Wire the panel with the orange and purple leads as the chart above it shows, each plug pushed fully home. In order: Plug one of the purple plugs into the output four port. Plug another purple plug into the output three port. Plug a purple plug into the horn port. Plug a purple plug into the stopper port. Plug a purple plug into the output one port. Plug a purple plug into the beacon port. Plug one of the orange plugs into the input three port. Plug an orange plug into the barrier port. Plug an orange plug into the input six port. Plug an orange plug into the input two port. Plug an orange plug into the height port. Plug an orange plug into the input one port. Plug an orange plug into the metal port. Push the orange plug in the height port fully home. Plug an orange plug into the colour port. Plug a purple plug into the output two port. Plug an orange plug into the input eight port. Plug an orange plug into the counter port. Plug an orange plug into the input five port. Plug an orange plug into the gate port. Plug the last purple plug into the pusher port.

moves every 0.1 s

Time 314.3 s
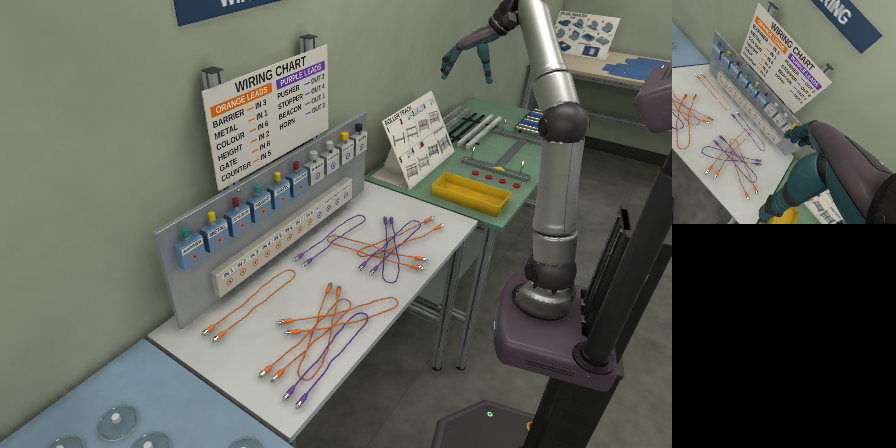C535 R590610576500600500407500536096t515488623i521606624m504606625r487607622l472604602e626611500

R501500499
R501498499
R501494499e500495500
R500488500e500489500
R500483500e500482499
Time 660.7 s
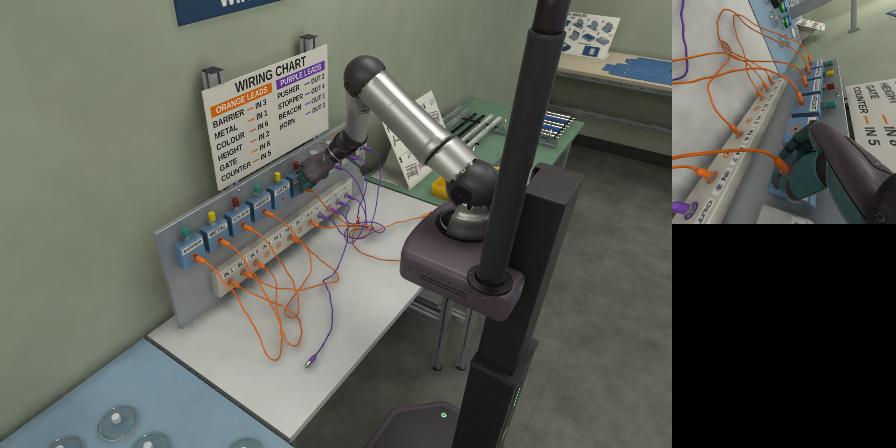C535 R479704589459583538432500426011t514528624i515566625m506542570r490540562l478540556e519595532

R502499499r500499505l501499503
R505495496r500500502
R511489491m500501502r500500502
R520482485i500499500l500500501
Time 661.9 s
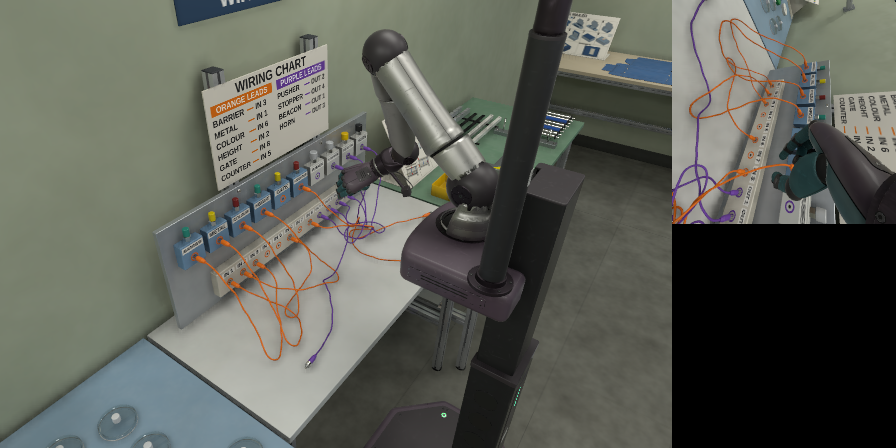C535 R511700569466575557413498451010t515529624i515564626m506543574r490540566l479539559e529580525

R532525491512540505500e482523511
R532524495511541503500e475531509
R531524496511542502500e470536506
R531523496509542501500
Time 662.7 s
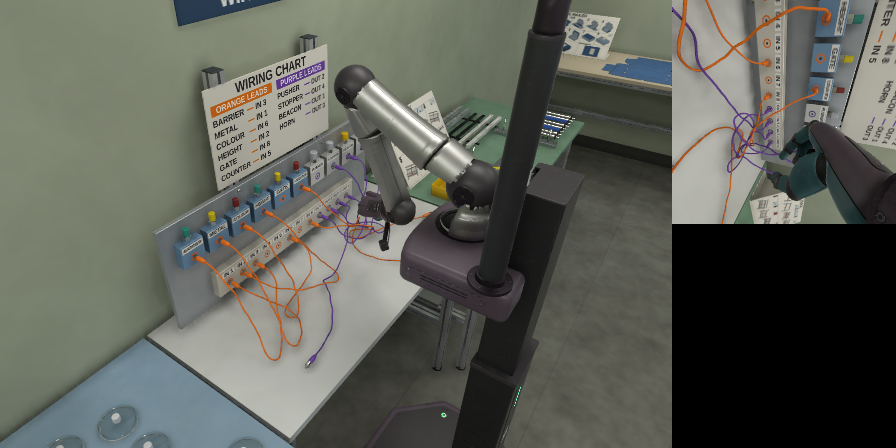C535 R534716568533561572411496545010t515529624i515564626m506543574r490540566l479539559e514599528

R526524501498542504500
R525523501496542506500e505506512
R525523501495541509500
R525522502494540512500
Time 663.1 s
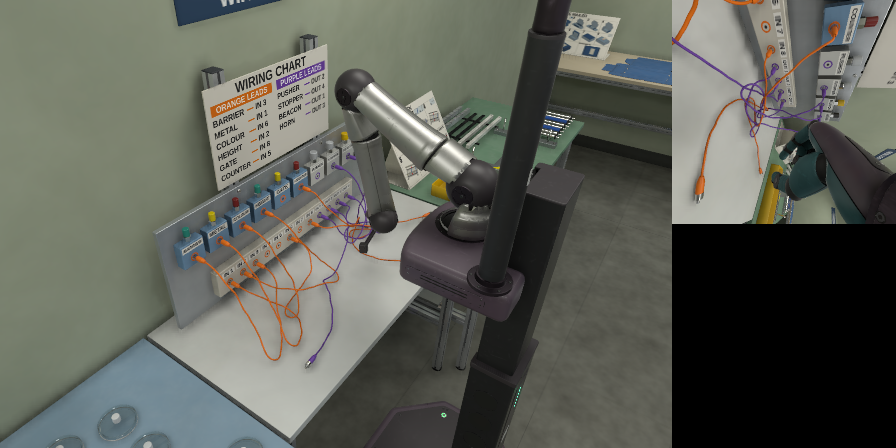C535 R544724567558567546443494582010t515529624i515564626m506543574r490540566l479539559e514603531

R526523502495540514500
R526524502496539514500
R525527502498536513500
R521531502499531510500
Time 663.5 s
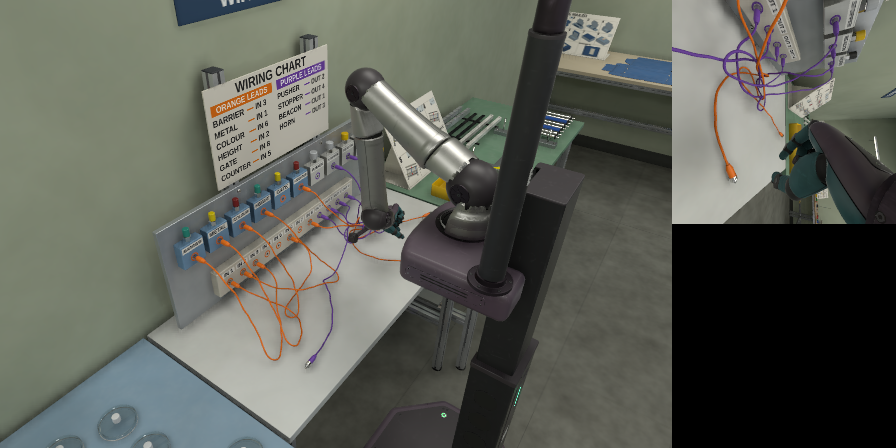C535 R553733567560578515485492599010t515529624i515564626m506543574r490540566l479539559e520605540

R515534501500525507500
R509534500500518505500
R505531500500512503500e504530515
R503524499500507501500
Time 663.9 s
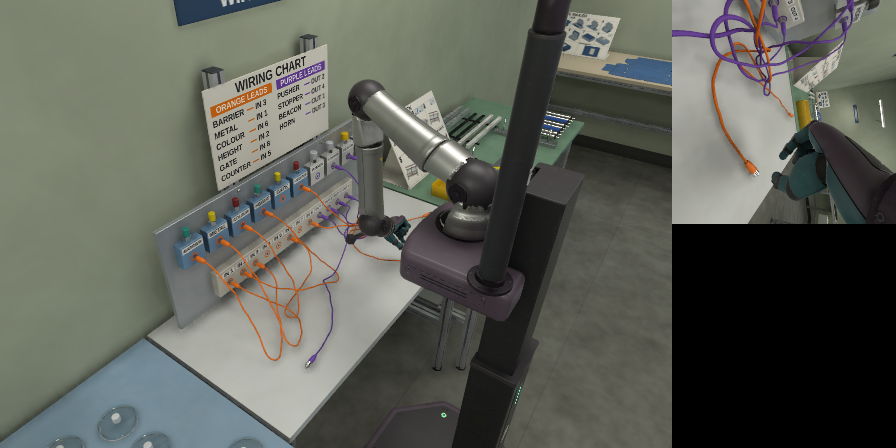C535 R556745567558582503507492599010t515529624i515564626m506543574r490540566l479539559e523614547

R502514499
hold
hold
hold
R504509500
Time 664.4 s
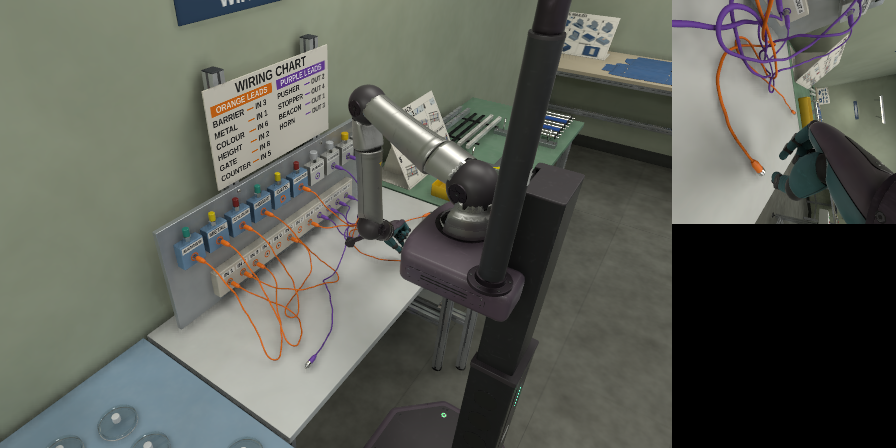C535 R556747566558581502509492599010t515529624i515564626m506543574r490540566l479539559e523618548

R507518501
R510528501
R509530502
R507530501
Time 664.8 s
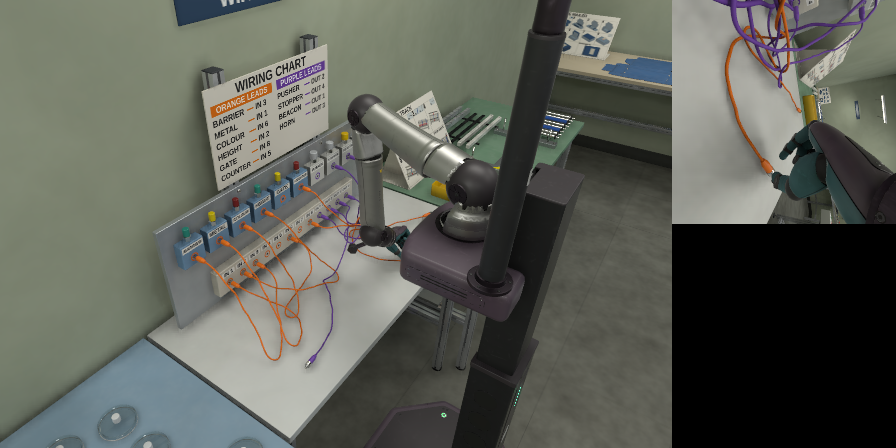C535 R558755567558581501509492599010t515529624i515564626m506543574r490540566l479539559e522626550

R505526501
R503517500
hold
Rt505500501
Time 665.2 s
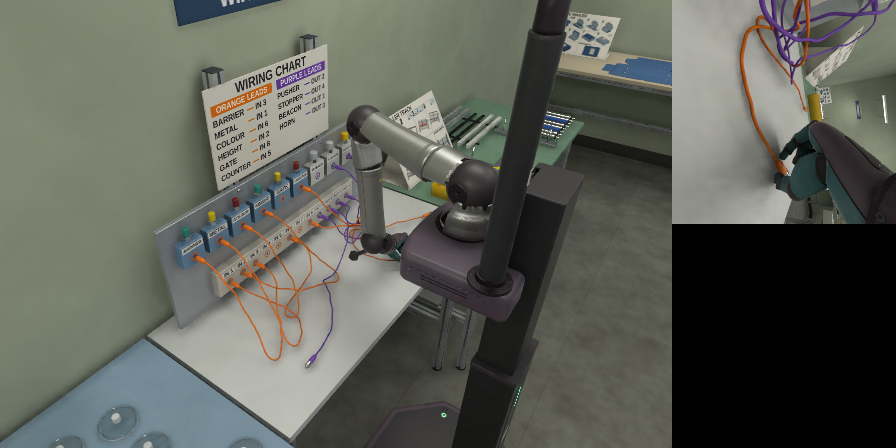C535 R559761567558581502508492599009t511530624i515564626m506543574r490540566l479539559e522632550

Rt506499501
R502504500500500501500t507499501
Rt508499501
Rt509499501
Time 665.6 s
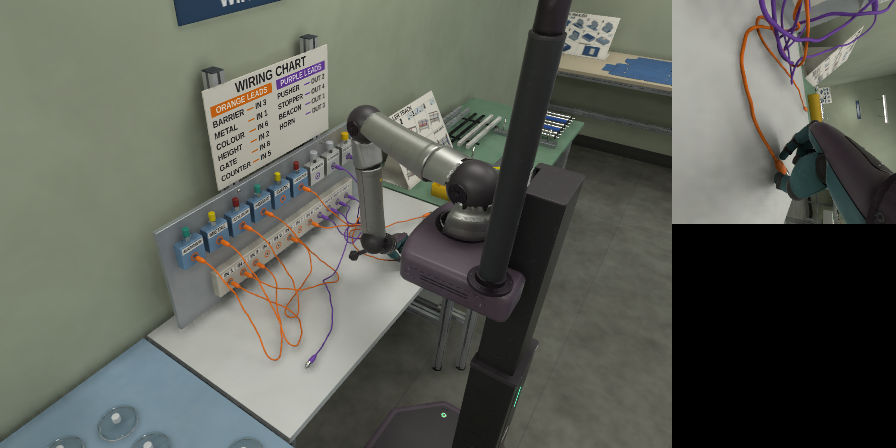C535 R559761567558581502509492599009t511530624i515564626m506543574r490540566l479539559e522632550

Rt506504501i501494500
R502504499t505504501
Rt505505501i501493500
Rt505508500i501491499
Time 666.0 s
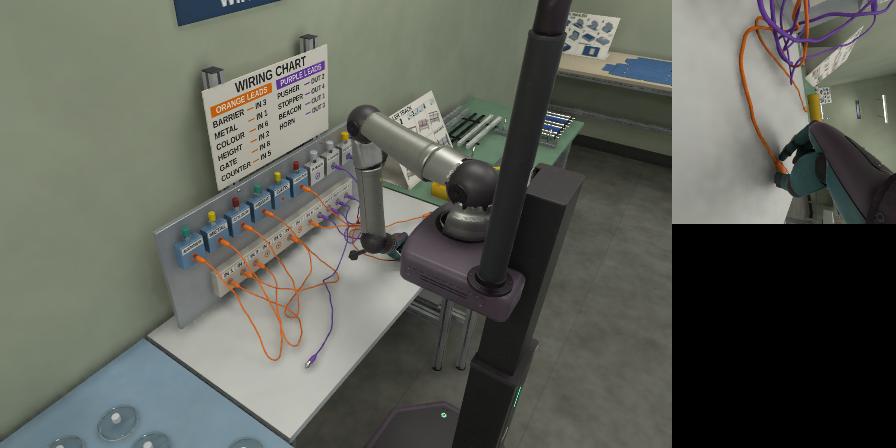C535 R559760568558581502509492599007t510531625i515562627m506543574r490540566l479539559e522632550

Rt505509499i501490499
R502505498t505509499i502490499
Rt504506498i501490497
Rt505516495i503481493m500500498r500500498l500501498
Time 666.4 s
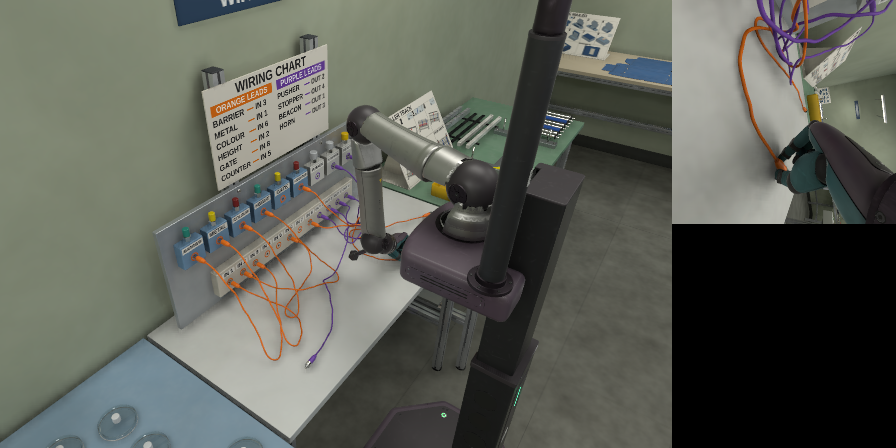C535 R559760568558581503508491599002t511535625i515560627m506543574r490540566l479539559e522632550

R501503498t506524490i505472487m500500497r500500497l501500497
R498496495499496501500t506527489i506469486m500500497l501500497
R494486491499492501500m500500497r500500497l501501498
R490470488499486500500m500500497r500500497l501501498
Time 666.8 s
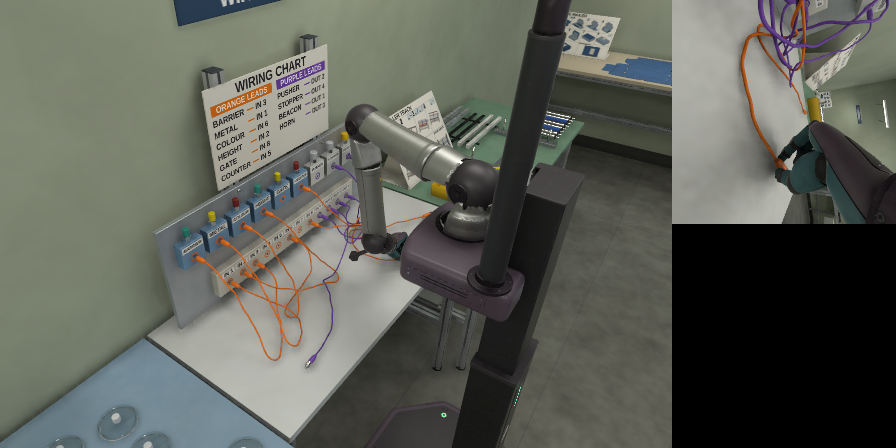C535 R558758566557582505503491600000t512536624i516559627m506544570r490540562l479540556e521631549

R487457488500480500500t505519493i504477490m500500497l500500498
R483456488500472500500t504513496i502484494m500500497r500500497l500500498e487464479
R478463488501464500500t504514496i503482494m500500497l500500498e486475479
R475473489501459500500t504518494i503481493m500500497r500501497l500501498
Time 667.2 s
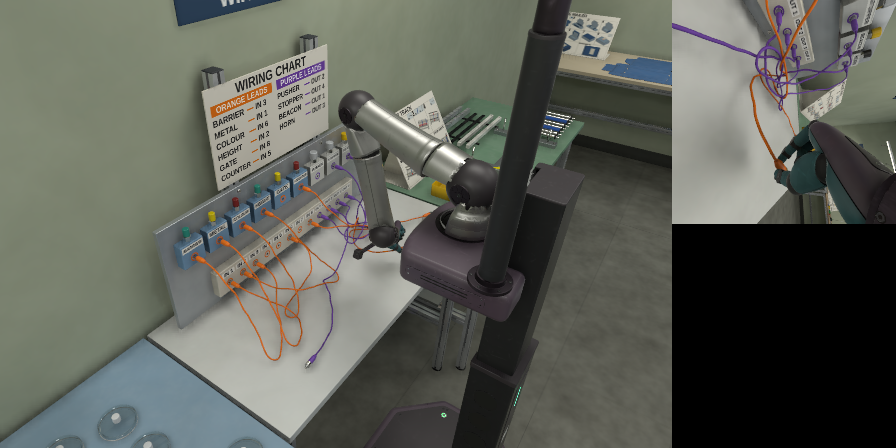C535 R551744563553581525469491595002t512534625i516558626m506544566r490540559l479540553e516620543

R474481490501457500500t504521493i504479492m500500497r500501497l500501498
R475487491501457500500t504524491i504477490m500500497
R476490492501457500500t505527490i505474489m500501498r500501498l500501499
R476492493501457500500t505528488i502472486l500501499
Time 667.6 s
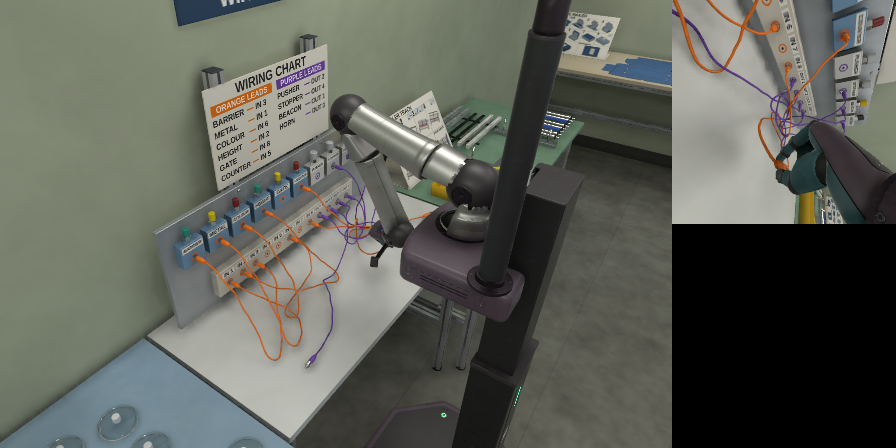C535 R541739561534581548427491568000t510536624i517558627m506544563r490542556l478541551e511620537

R476493494500456501500t508527489m500501499r500501499
R475493496500456501500i505472487r500501499e494512496
R474494497500456501500
R473494498501456501500
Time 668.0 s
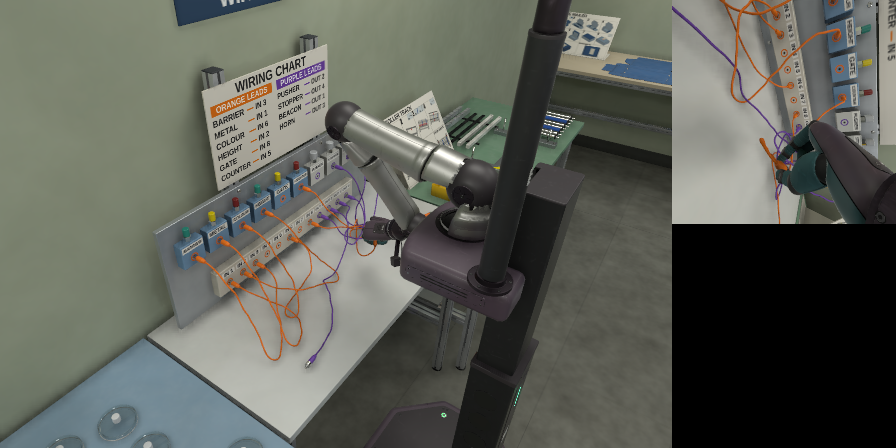C535 R531737560505581559403490522001t510536624i517557626m506545563r490543556l478542551e508623534

R472494499500456501500
R470493499500456501500
R466492500500457501500
R461493503500457502500
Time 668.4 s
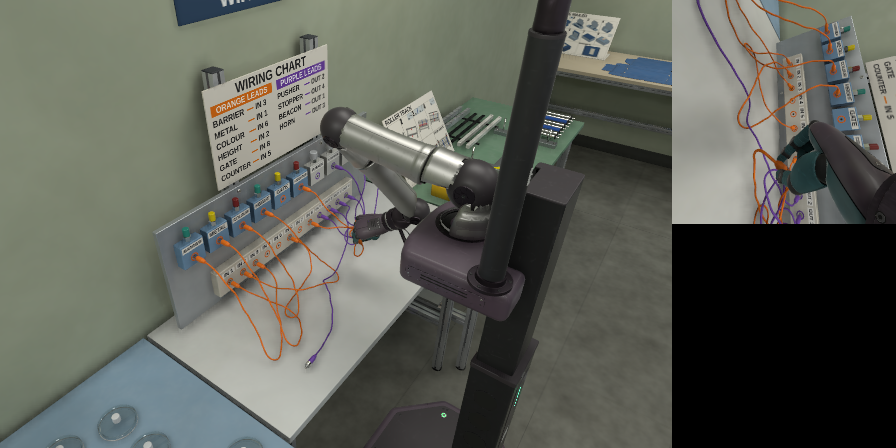C535 R519735560475580554405489472001t510535624i517557626m506545563r490543556l478542551e505626531

R455493506500457501500t510528489
R445495509500458501500e490505484
R436497510500461501500e488506481
R430501508500468501500e489508482
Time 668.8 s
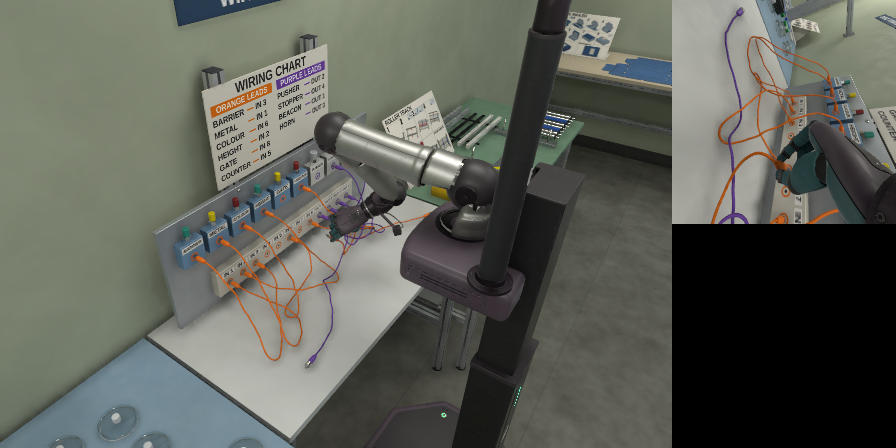C535 R498733562452580536429488430001t510535624i517557626m506545563r490543556l478542551e502627525

R429505505500477501500e490508483
R435511500500487500500
R443515497
R454518495
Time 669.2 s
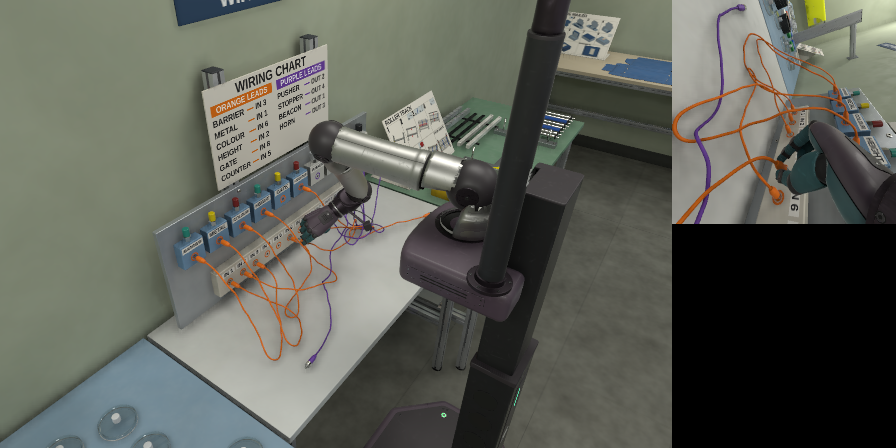C535 R476737562447580527441488420001t510535624i517557626m506545563r490543556l478542551e498630520

R464520495
R474519496
R481516498t511528488
R488510500
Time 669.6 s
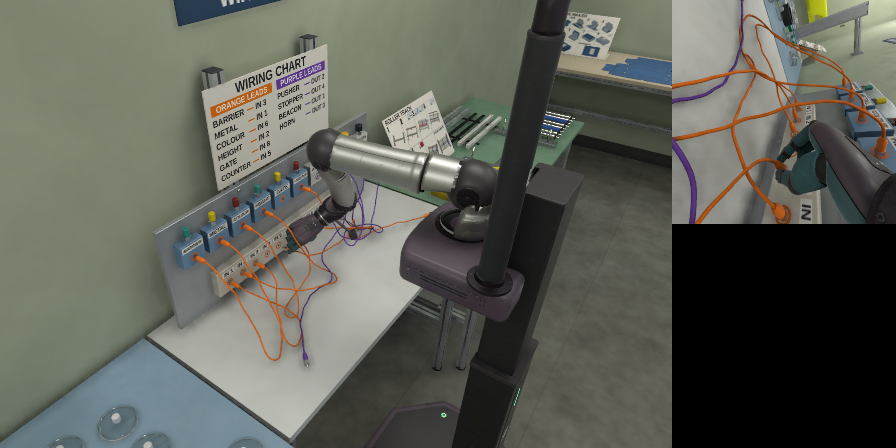C535 R466744560447580527441488420001t510535624i517557626m506545563r490543556l478542551e497634518

R493503502t510521493i503480492
Rt509515496i501487495
R499499501
Ri499486495
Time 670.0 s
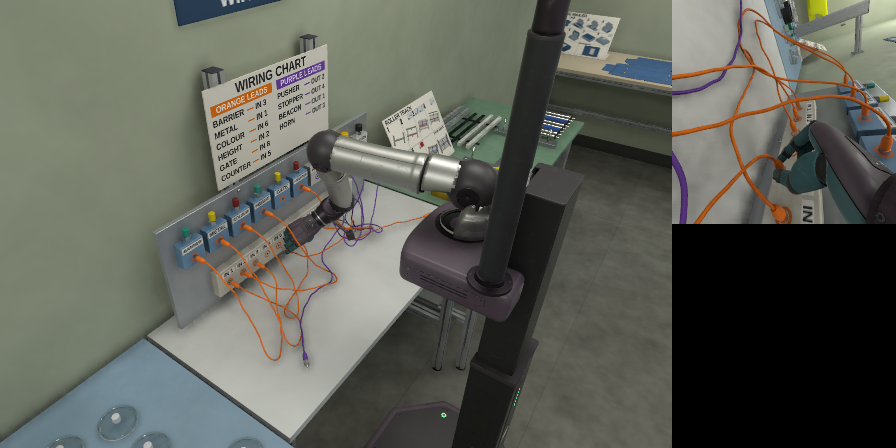C535 R465744561447580528441488420003t514534625i516558626m506545562r490543556l478542551e497635518

Ri502486496
R501499500
Rt502516495i502486495
hold
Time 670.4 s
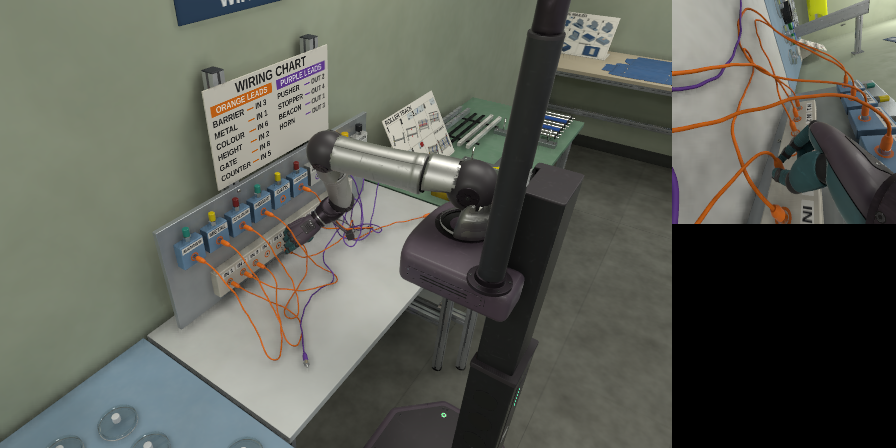C535 R465744561447580528441488420003t515534625i516558627m506545562r490543556l478542551e497635518

hold
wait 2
R502499500
hold
Rt501516495
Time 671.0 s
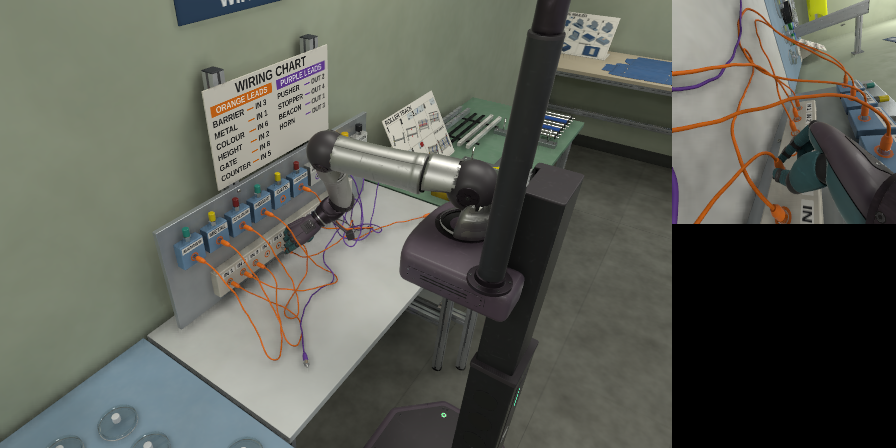C535 R465744561447580528441488420003t515534625i516558626m506545562r490543556l478542551e497635518

hold
hold
R500498501501498502500
R498497502502497503500
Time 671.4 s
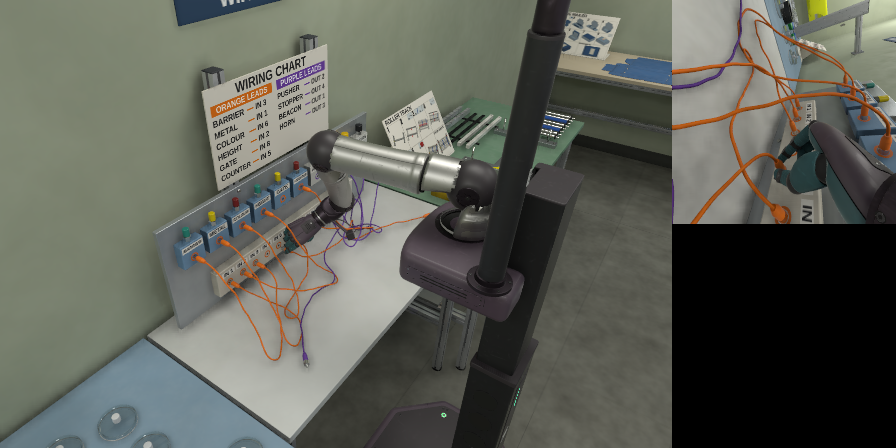C535 R465744561446580528441488420002t513535625i516558626m506545562r490543556l478542551e497635518

R497496503
R497497503
R497498503
R497498503
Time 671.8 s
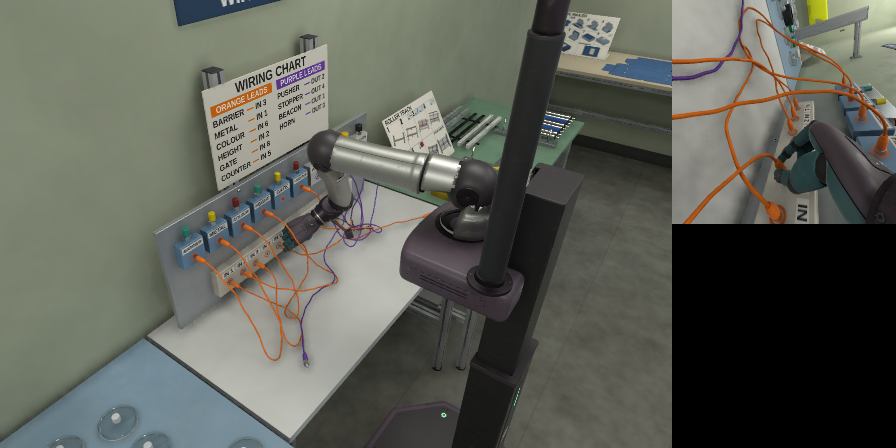C535 R463743562444578528443488418002t512535625i516558626m506545562r490543556l478542551e498635519

R498499502
R498499502
Rt502518494i503483494
Rt502521492i504480492
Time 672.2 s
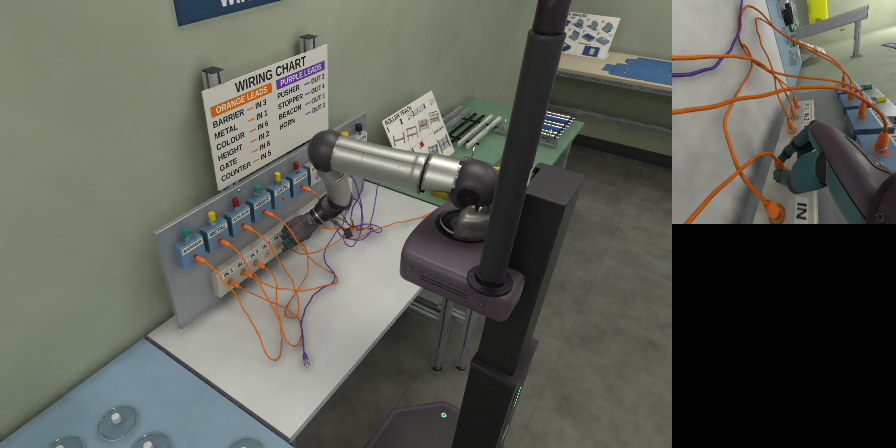C535 R463743563444578527443488418002t513535625i516558626m506545562r490543556l478542551e498636519

Rt502523491i504478491
Rt502525490i503475489
Rt503527489i502473488
R499499499t503528488i502472487
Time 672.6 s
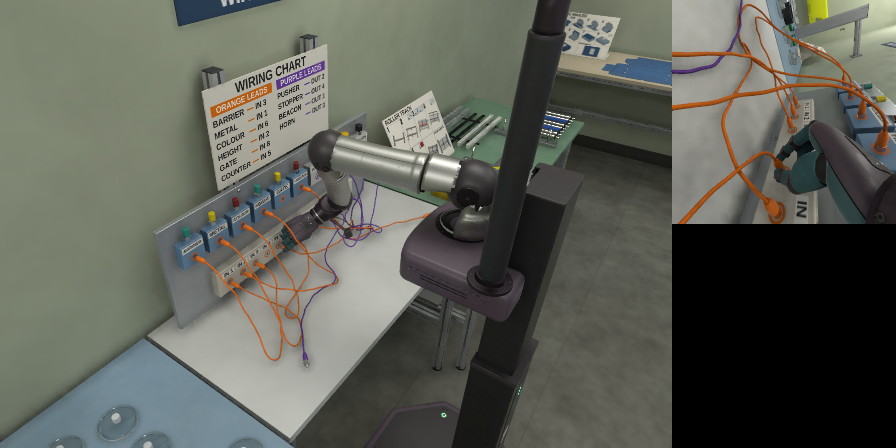C535 R463743563444578528443488419001t513535625i518558627m506545562r490543556l478542551e498636519

R498499499499500500500
R496497500499502499500
R494496501499503499500
R493495502
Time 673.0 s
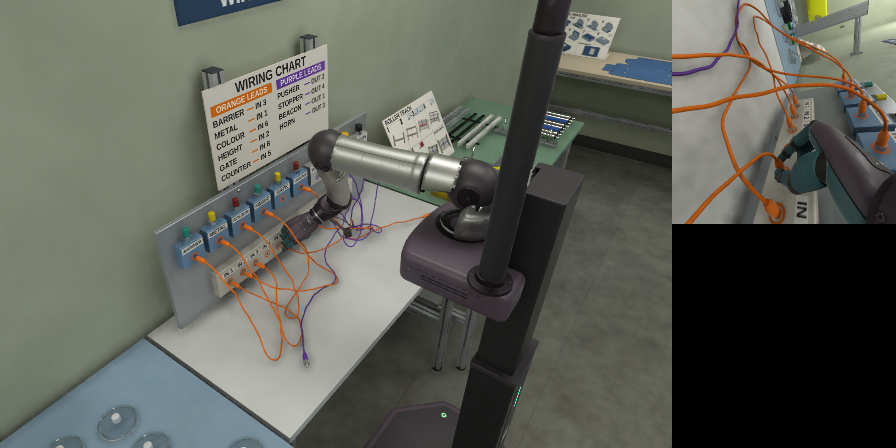C535 R462743563446579528441488420001t512535625i516558626m506545562r490543556l478542551e497635518

R493497504
R493499506
R492500506
R491500505
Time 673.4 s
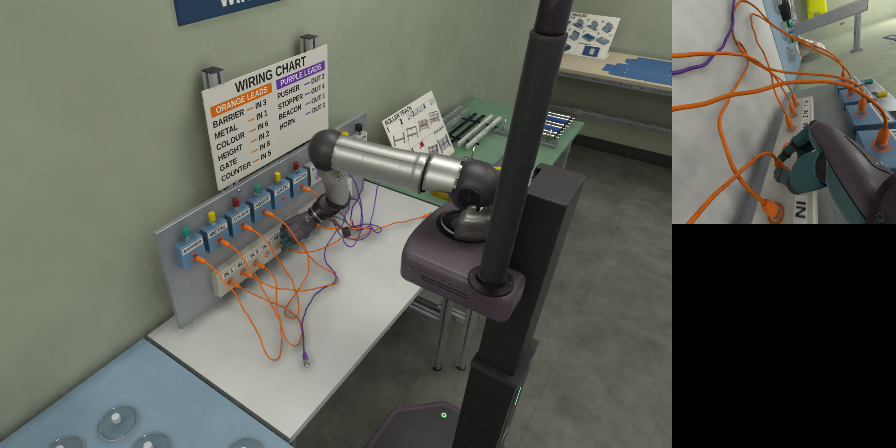C535 R462743563447580528441488420001t514536625i516558626m506545562r490543556l478542551e498635519

R491498505
R492497505
hold
R493498506
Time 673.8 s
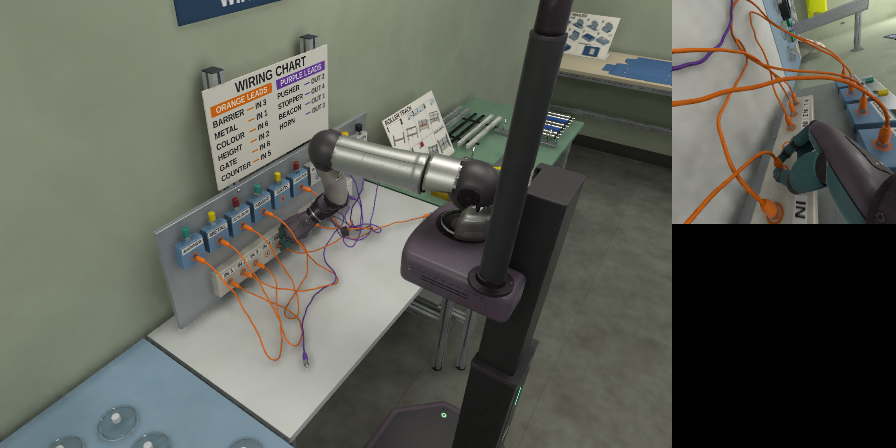C535 R461743564447580528441488420001t514535625i517558626m506545562r490543556l478542551e498635519

R493499506t504528488
R493499505
R494498503
R497498501
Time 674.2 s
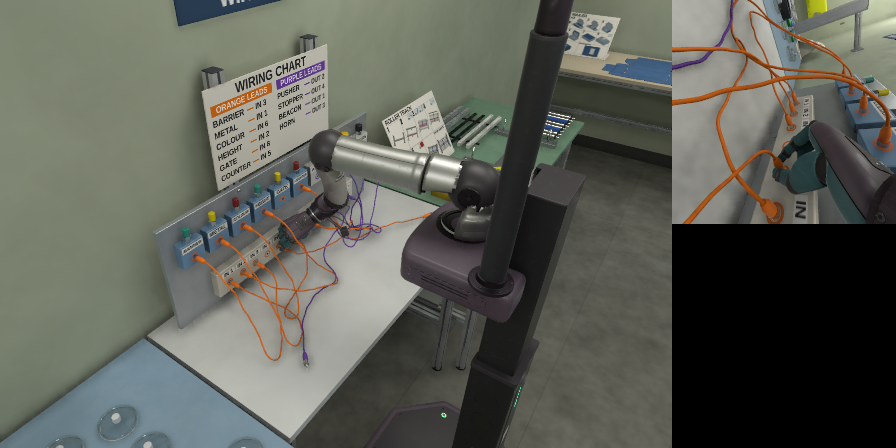C535 R461743564447580528441488420001t516535625i517558626m506545562r490543556l478542551e498635519

R498498500
hold
hold
hold
R497497503
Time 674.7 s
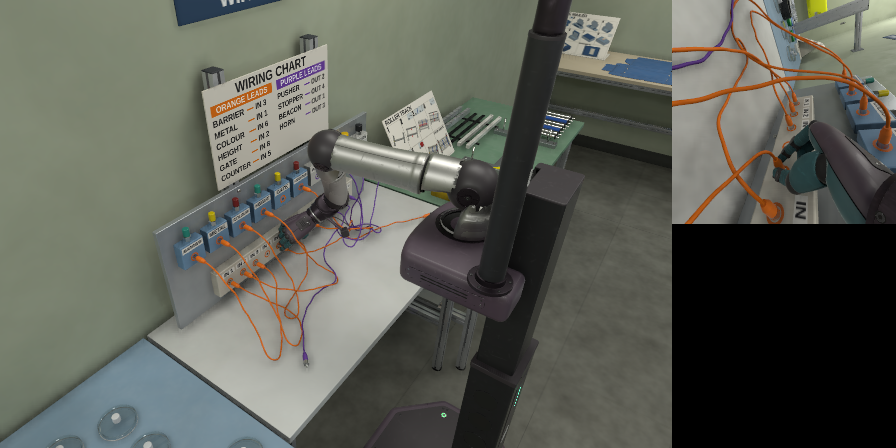C535 R461743564446580528441488420001t515535625i516558626m506545562r490543556l478542551e497635519

R496496504500499501500
R495496506
R494498507
R493499507
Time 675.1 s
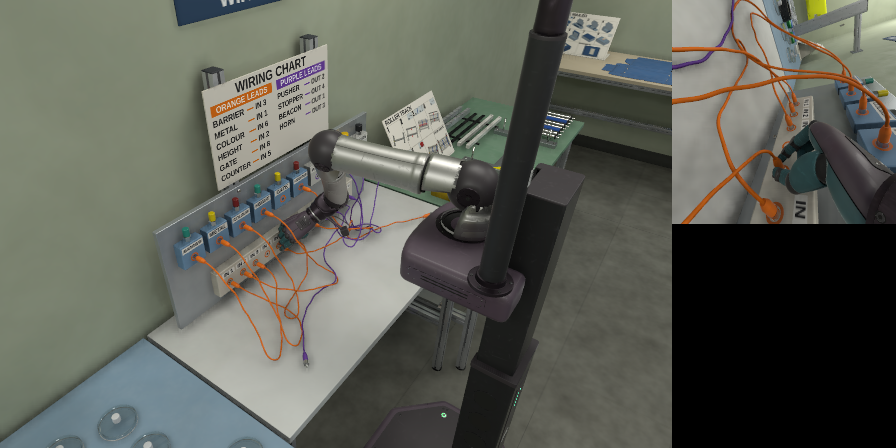C535 R460743564446580527442488420001t516536625i517558626m506545562r490543556l478542551e498635519

R492499506
R491498507
R491497507
R491498508
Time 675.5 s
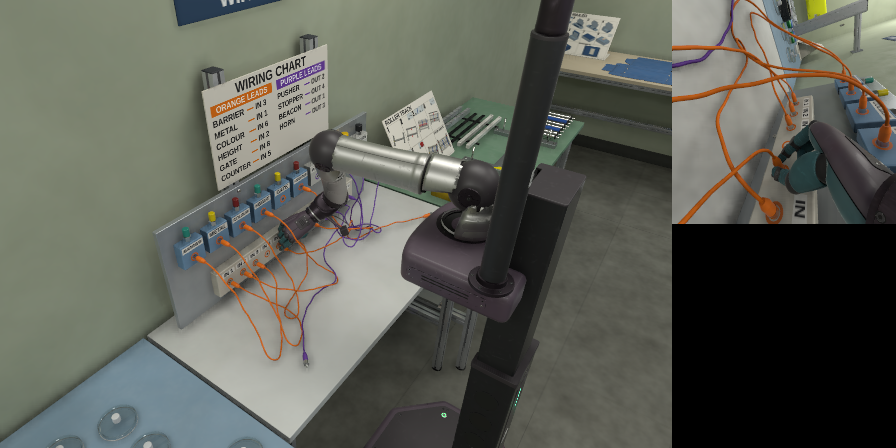C535 R460743564446580527442488420001t518536625i517558627m506545562r490543556l478542551e498636519

hold
hold
R492499506
R495499504
R497498502
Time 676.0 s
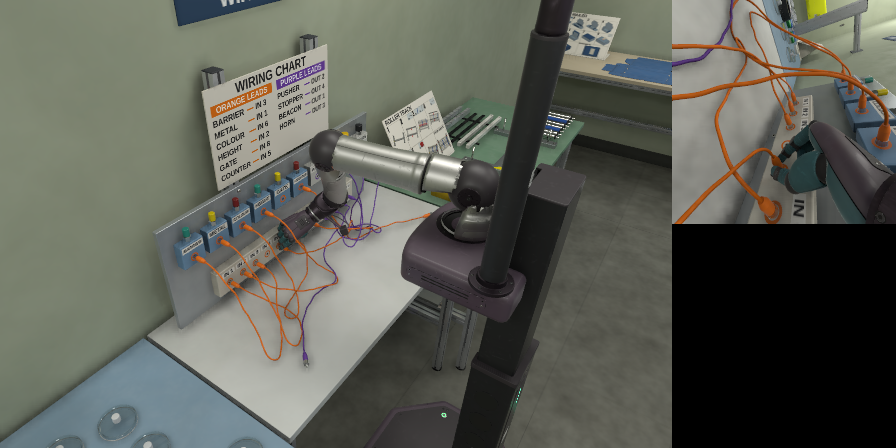C535 R460743564446580527442488420001t519536625i516559627m506545562r490543556l478542551e498636519

R498499502
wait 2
R496497504
R496497506
R495498508
